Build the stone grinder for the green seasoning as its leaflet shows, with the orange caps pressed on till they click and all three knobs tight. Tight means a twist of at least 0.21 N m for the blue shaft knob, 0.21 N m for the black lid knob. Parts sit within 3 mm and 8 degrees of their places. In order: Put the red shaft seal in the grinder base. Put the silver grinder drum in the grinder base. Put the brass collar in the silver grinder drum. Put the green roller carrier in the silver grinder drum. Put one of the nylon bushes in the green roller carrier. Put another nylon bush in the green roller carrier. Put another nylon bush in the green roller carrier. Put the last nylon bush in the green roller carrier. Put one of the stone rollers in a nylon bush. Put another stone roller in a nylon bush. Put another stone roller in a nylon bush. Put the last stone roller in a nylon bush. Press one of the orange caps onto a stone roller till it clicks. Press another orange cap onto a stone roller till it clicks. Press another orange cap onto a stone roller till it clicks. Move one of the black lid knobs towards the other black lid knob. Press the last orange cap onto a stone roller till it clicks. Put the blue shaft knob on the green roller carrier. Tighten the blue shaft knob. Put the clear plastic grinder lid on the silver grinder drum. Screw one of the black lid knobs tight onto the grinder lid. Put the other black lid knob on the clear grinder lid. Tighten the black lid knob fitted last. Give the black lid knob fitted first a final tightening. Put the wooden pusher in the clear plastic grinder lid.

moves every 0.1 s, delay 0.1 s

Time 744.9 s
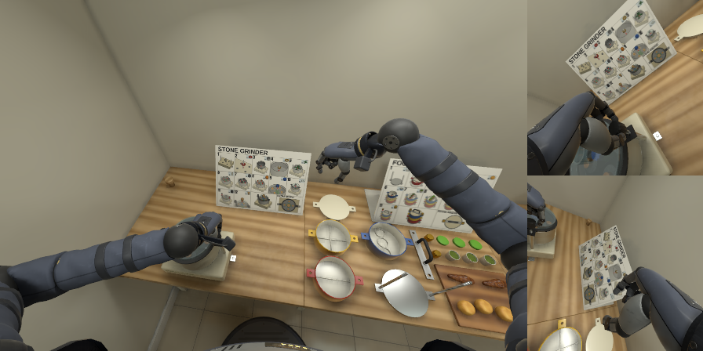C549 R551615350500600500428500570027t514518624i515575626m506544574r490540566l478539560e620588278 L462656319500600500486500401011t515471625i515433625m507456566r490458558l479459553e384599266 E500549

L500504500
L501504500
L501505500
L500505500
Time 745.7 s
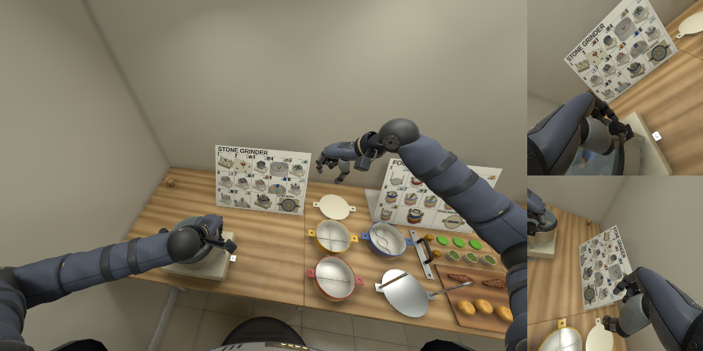C549 R551615350500600500428500570027t514518624i515575626m506544574r490540566l478539560e620588278 L463660319500600500487500401011t515471625i515433625m507456566r490458558l479459553e384600266 E500549

L500504500
L500504500
L500500500t500494498
Lt500493498i501506499
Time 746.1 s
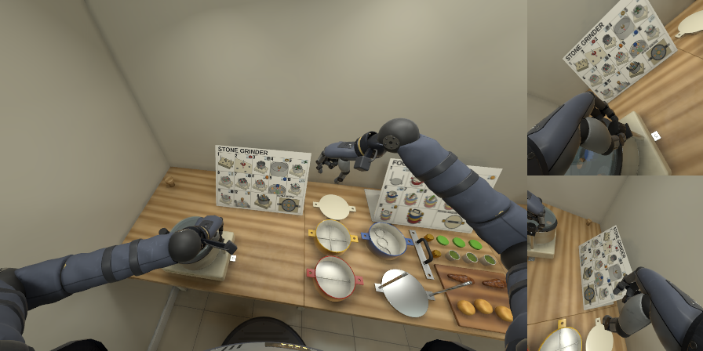C549 R551614350500600500428500570027t514518624i515575626m506544574r490540566l478539560e620588278 L463661319500600501487501401011t515471625i515433625m507456566r490458558l479459553e384601266 E500549

Lt500494498
Lm500500499r500499499l500500499
Li501507498
hold
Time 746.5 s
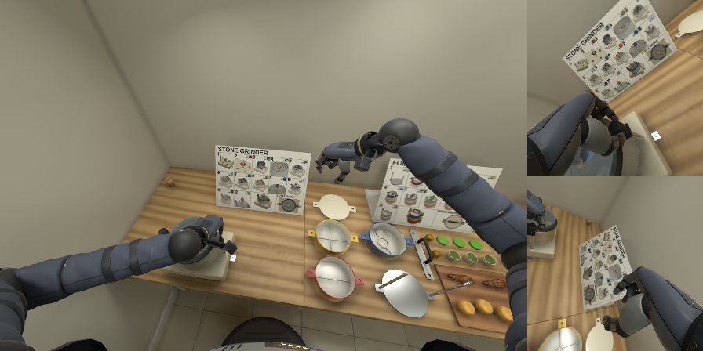C549 R551615350500600500428500570027t514518624i515575626m506544574r490540566l478539560e620588278 L463661319500600500487500401011t515470624i515433625m507456565r490458558l479459553e384601265 E500549

Lt500495499i501505499
L499500500
L498499499m500500501r500501501l500500501
hold
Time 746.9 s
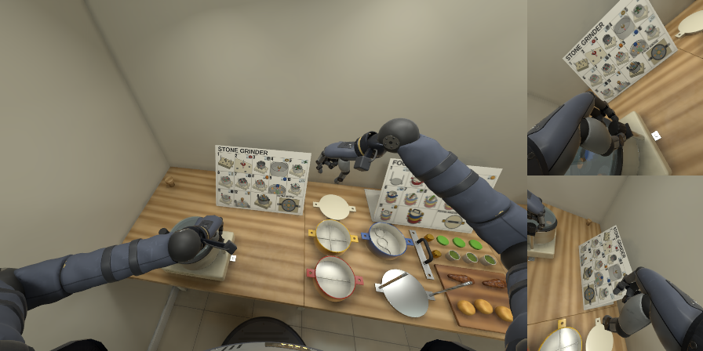C549 R551615350500600500428500570027t514518624i515575626m506544574r490540566l478539560e620588278 L462661319500600500487500401011t515471624i516433625m507456565r490457558l478459552e384600265 E500549

hold
L500501500
L500502500
L500502500
L500503500
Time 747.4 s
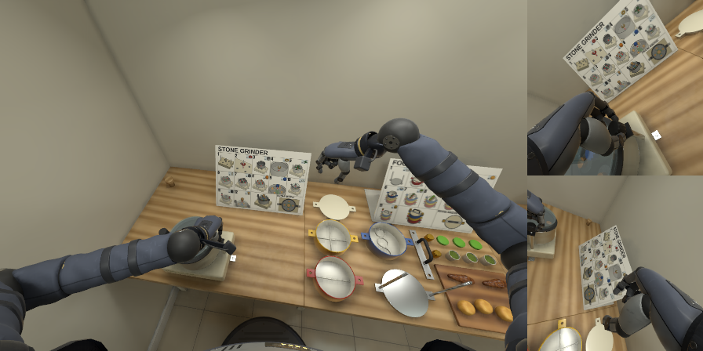C549 R551615350500600500428500570027t514518624i515575626m506544574r490540566l478539560e620588278 L462661319500600501487501401011t515470624i516433625m507456566r490458559l478459553e384600265 E500549

L500500500i500506498
Lt501493498i500507498r500499499
Lm500500499l501500499
hold
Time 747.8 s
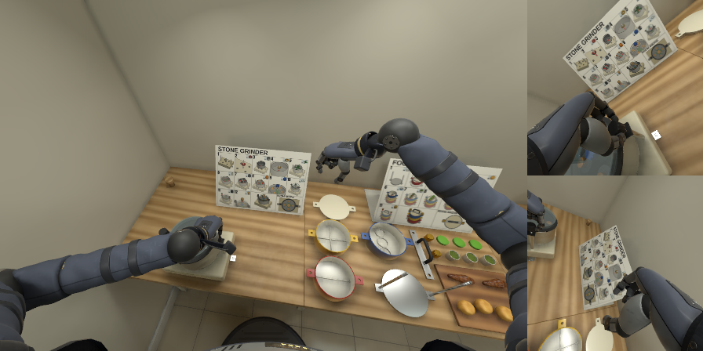C549 R551615350500600500428500570027t514518624i515575626m506544574r490540566l478539560e620588278 L462661319500600500487500401011t515470624i515434625m507456566r490458558l478459553e384600265 E500549

Lr500500499l500499499
hold
Lt501495499i501505499m500500499
Lm499500500
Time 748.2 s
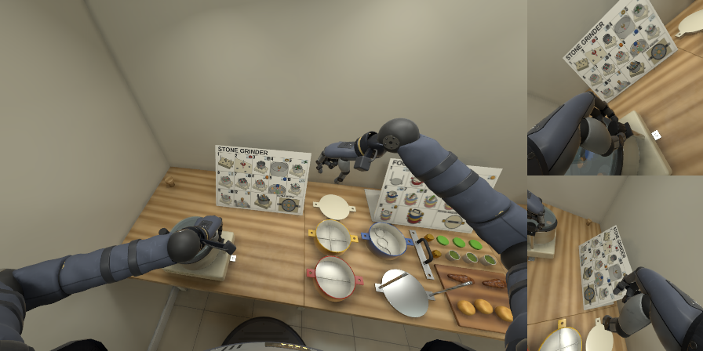C549 R551615350500600500428500570027t514518624i515575626m506544574r490540566l478539560e620588278 L462661319500600501487500401011t515470624i515434625m507456565r490458557l478458552e384600265 E500549

Lm500500501r500500501l501501501
Lt500495499
hold
hold
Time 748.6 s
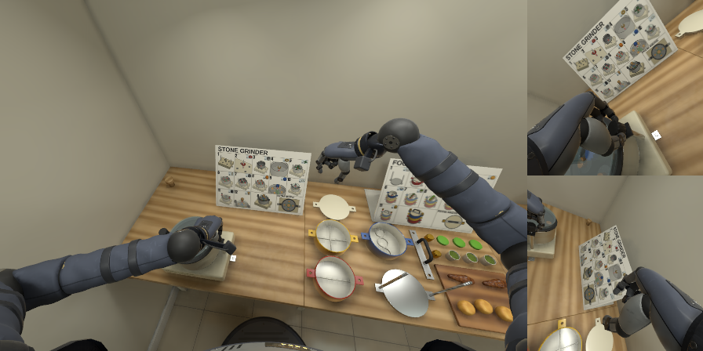C549 R551615350500600500428500570027t514518624i515575626m506544574r490540566l478539560e620588278 L462661319500600500487500401011t516471624i515434625m507456565r490458558l479459553e384600265 E500549

L501499499
hold
L501499499
L501500498
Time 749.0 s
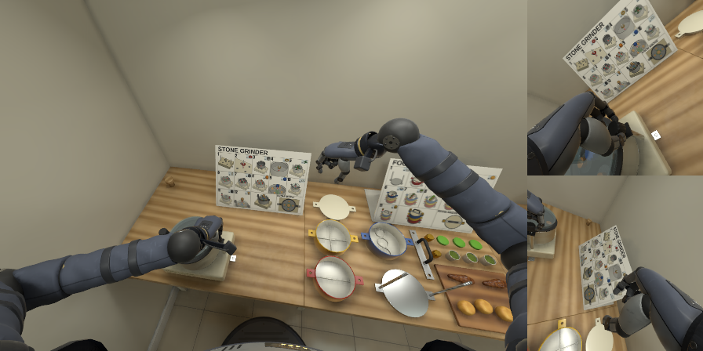C549 R551615350500600500428500570027t514518624i515575626m506544574r490540566l478539560e620588278 L462661319500600501487501401011t516471624i515434625m507456565r490458558l479459553e384600265 E500549

hold
hold
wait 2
L500501500
hold
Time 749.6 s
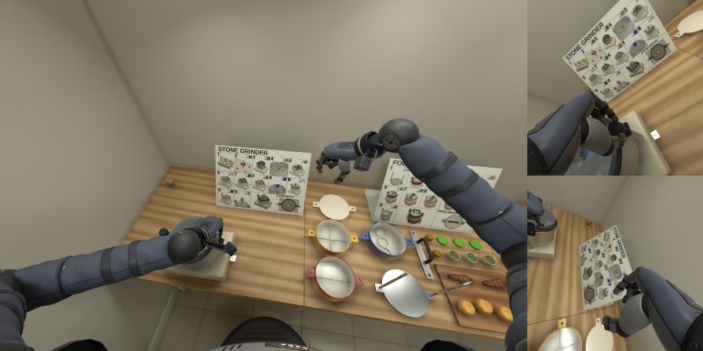C549 R551615350500600500428500570027t514518624i515575626m506544574r490540566l478539560e620588278 L463661319500600501487501401011t516471624i515434625m507456565r490458558l479459553e384601265 E500549

L501501500
hold
L500502500
hold
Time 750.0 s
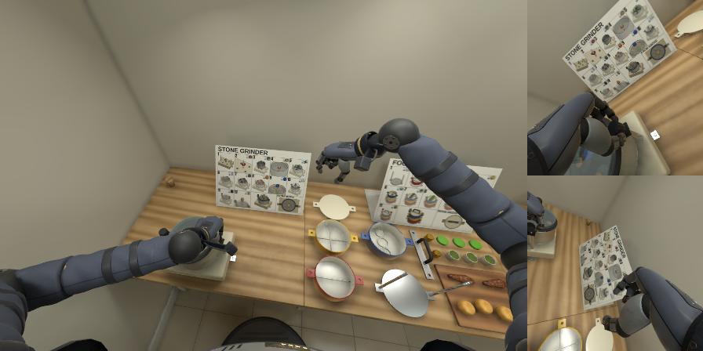C549 R551615350500600500428500570027t514518624i515575626m506544574r490540566l478539560e620588278 L463661319500600501487501401011t516471624i515434625m507456565r490458558l479459553e385601265 E500549

L500500500t500494499m500500501
Li501506499
Lm499500500
Lm500500499
